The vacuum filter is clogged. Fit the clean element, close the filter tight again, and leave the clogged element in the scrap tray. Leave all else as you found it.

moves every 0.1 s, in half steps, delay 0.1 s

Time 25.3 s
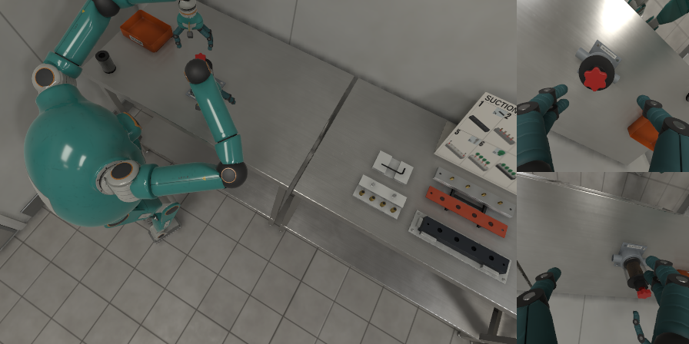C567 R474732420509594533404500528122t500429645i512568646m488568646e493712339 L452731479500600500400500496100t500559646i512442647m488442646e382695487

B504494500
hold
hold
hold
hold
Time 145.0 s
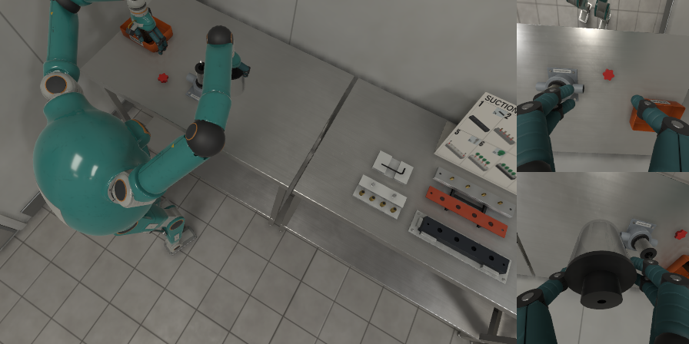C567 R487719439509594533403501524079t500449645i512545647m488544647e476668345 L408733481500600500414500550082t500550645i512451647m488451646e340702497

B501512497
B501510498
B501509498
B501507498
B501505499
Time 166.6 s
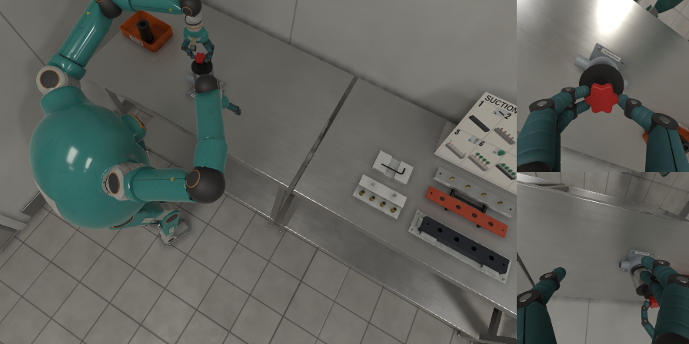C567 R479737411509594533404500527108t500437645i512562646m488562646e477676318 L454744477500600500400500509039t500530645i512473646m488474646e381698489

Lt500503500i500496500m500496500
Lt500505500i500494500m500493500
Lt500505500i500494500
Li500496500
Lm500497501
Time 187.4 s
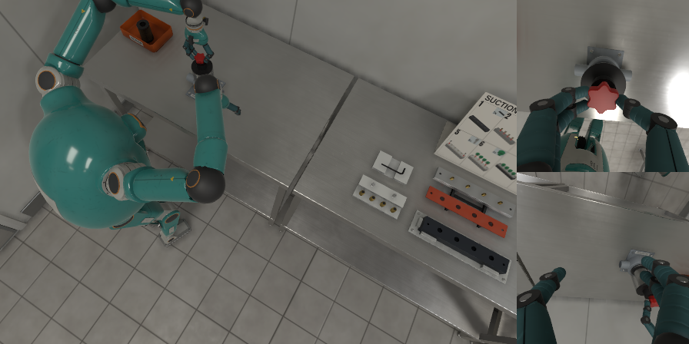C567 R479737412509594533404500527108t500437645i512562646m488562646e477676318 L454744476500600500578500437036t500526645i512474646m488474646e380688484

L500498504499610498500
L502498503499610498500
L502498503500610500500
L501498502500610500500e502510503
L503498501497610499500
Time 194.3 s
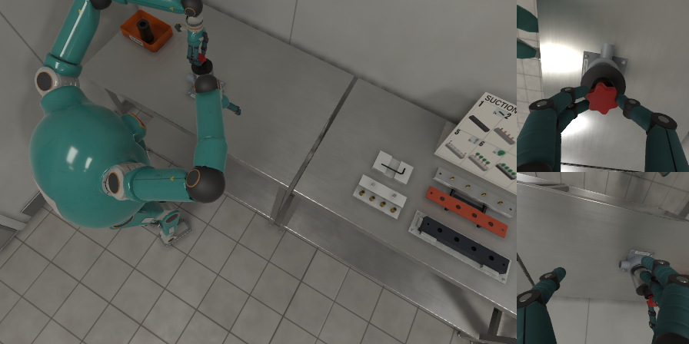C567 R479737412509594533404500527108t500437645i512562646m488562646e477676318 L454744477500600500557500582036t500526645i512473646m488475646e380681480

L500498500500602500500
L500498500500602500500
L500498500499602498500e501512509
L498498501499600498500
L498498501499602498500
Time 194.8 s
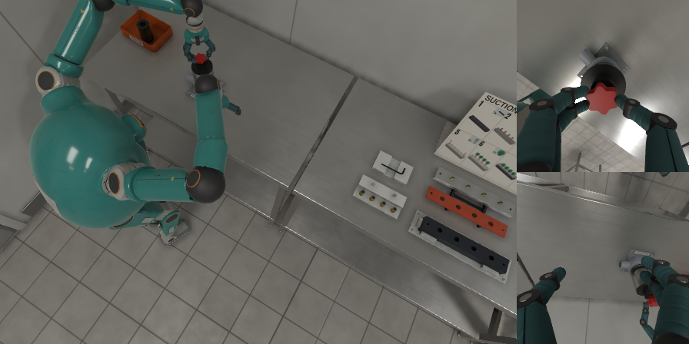C567 R479737412509594533404500527108t500437645i512562646m488562646e477676317 L454744476500600500600500499036t500526645i512473646m488475646e380686483

L498498501500602500500
L498498501500602500500
L498498501499602498500e500510507
L498498501499602498500
L499498503499602498500
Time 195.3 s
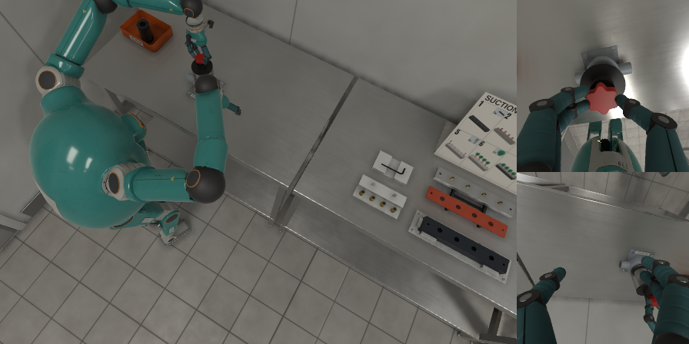C567 R479737412509594533404500527108t500437645i512562646m488562646e477676318 L454744476500600500556500417036t500526645i512473646m488475646e380690485

L499498503498602501500
L499498503498600501500
L499498503499594498500e500506504
L499498503499586498500
L499498503500578500500
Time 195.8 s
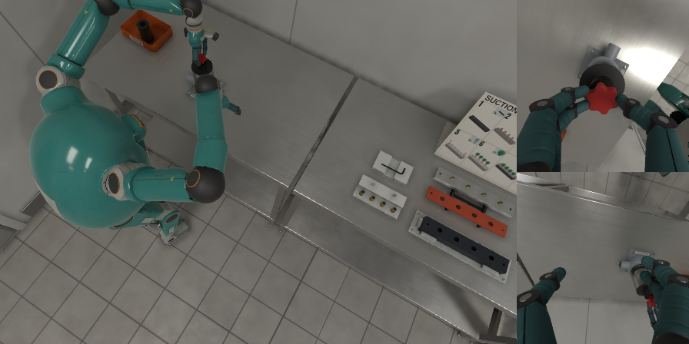C567 R479737412509594533404500527108t500437645i512562646m488562646e477676318 L454744476500600500468501405036t500527645i512473646m488475646e380693487

L501498502498570501500
L501498502498564501500
L501498502498560501500
L501498502498556501500
L501498502500548500500
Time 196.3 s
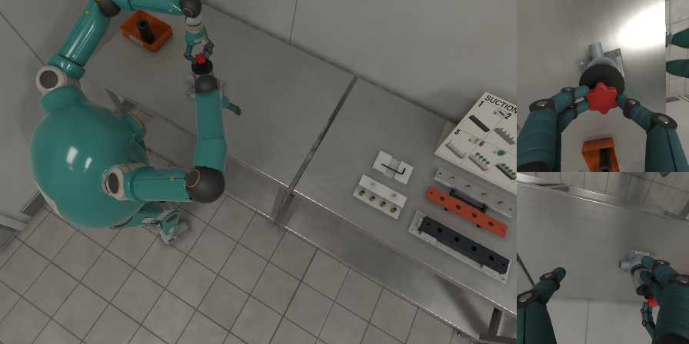C567 R478737412509594533404500527108t500437645i512562646m488562646e477676318 L454744476500600500418500442036t500527645i512473646m488475646e381696488

L501498502500540500500
L501498502498534501500
L501498502498520501500
hold
hold
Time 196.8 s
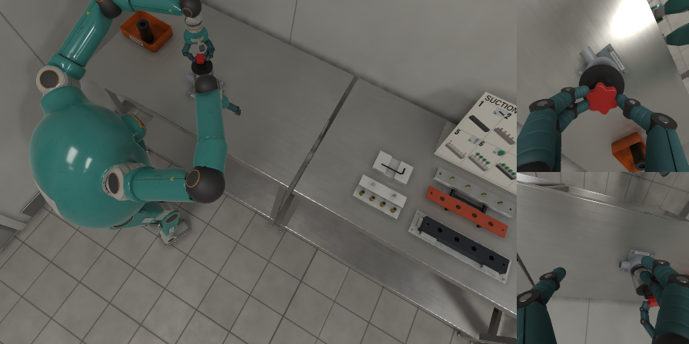C567 R479737411509594533404500527108t500437645i512562646m488562646e477676318 L454744476501600500405500468036t500527645i512473646m488475646e381697489

L501496502t500473490i500522493m500521493
Lt500491497i500508498m500507498
L501494502t500501500i500499500m500499500
L501490502t500502500i500498500m500498500
L500476500t500502500i500497500m500496500
L496464500t500502499i500496500m500496500
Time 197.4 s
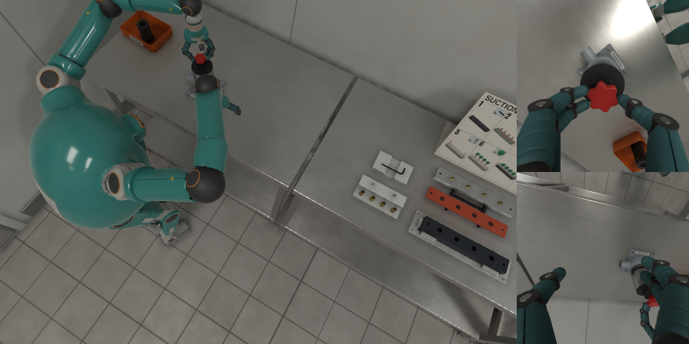C567 R479737412509594533404500527108t500437645i512562646m488562646e477676318 L454742476500600500405500468042t500530645i512471646m488473646e381696488

L479454508500494500500t500511500i500488500m500487500e483474499
L458452520501486502500t500519500i500481500m500480500e460470509
L434466530500478500500t500520500i500480500m500479500
L417486536500474500500t500514500
L410496541500470500500
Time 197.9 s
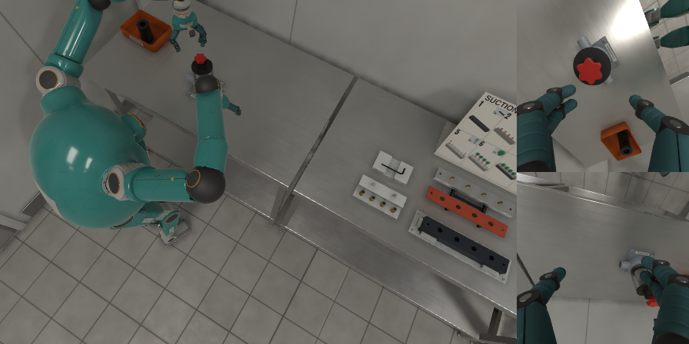C567 R479737412509594533404500527108t500437645i512562646m488562646e477676318 L440732482501600500411501454085t500551645i512449647m488450647e368691493

L411498540501470502500m500497500
L415496538499472503500
L423496535498474501500e421496514
L439498527500480500500
L460498519500486500500
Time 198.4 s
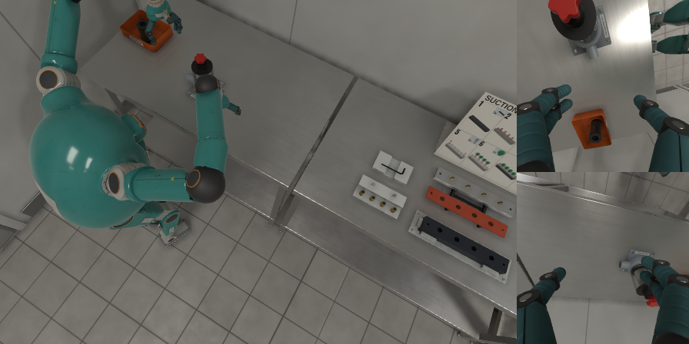C567 R478737412509594533404500527108t500437645i512562646m488562646e477677318 L419732492501600500425501434090t500554645i512447646m488447647e346691498

L480498510
hold
L500500500
hold
hold
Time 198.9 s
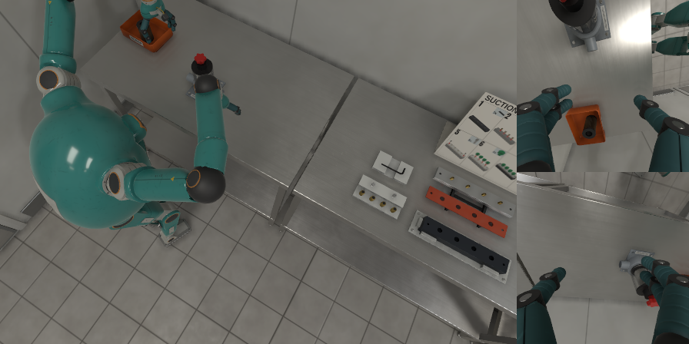C567 R479737412509594533404500527108t500437645i512562646m488562646e477677318 L416732493500600500427500431090t500554645i512447646m488447647e343691498

hold
hold
hold
hold
hold
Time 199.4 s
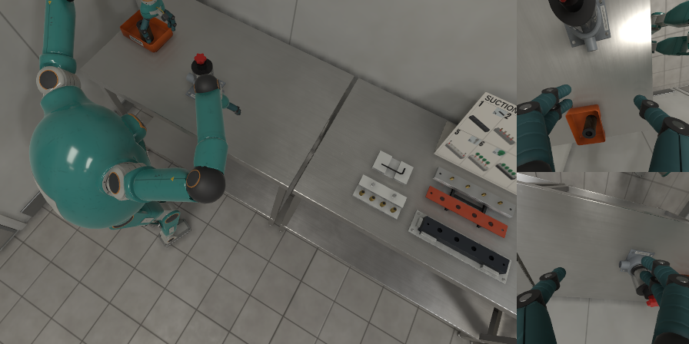C567 R479737412509594533404500527108t500437645i512562646m488562646e477677318 L416732493500600500427500431090t500554645i512447646m488447647e343691498

done
